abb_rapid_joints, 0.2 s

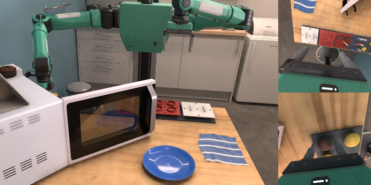R joints 82 66 -105 90 -93 67 -66, 565 -482 31, 0 1 -100, -100 -1 0, 62. L joints 103 42 -84 105 -77 101 -115, 548 182 359, 0 0 -100, 0 -100 0, 110. Torso joints 600. Base. Camera 1708 94 634, -91 -7 -41, -9 100 4
T_ROB_R: MoveAbsJ [81.6,66.3,-105.5,90.1,-93.4,66.6,-65.7], vmax, fine, tool0;
T_ROB_R: g_MoveTo 62.0;
T_ROB_L: MoveAbsJ [103.1,41.9,-84.3,105.0,-76.8,101.2,-115.0], vmax, fine, tool0;
T_ROB_L: g_MoveTo 110.0;
Set_torso [600.5];
Set_base [0.0,0.0,0.0];

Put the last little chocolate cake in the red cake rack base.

T_ROB_R: MoveAbsJ [81.6,66.4,-105.4,90.2,-93.6,66.4,-65.6], vmax, fine, tool0;
T_ROB_R: g_MoveTo 41.8;
Set_base [0.1,0.1,0.0];
